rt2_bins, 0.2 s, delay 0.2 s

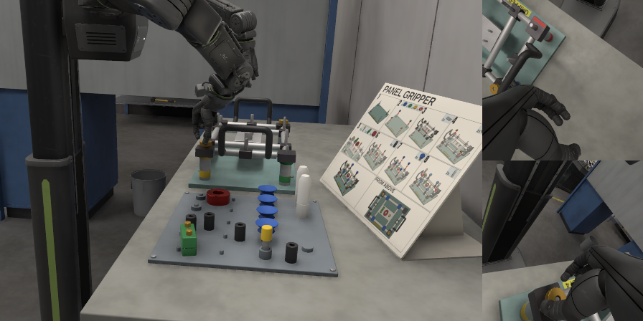R 291 -176 110, -1 0 -100, -50 87 0, 20, tips 19 19 105, 11 66 104, 5 37 58, -8 34 52, -18 33 47. L 451 347 203, 29 66 -69, 9 70 71, 32, tips 12 -17 104, 20 -61 106, 5 -62 105, -8 -34 55, -18 -33 50. Base. Camera 280 -1235 364, 10 96 -28, 100 -9 5

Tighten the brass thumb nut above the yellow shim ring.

0 127 128 132 128 128 133 168 129 134 128 128 127 129 128 128 128 128 128 128 128 128 129 127 128 128 128 128 128 153 128 128 128 128 128 128 128 128 128 128 128 128 128 128 128 128 128 128
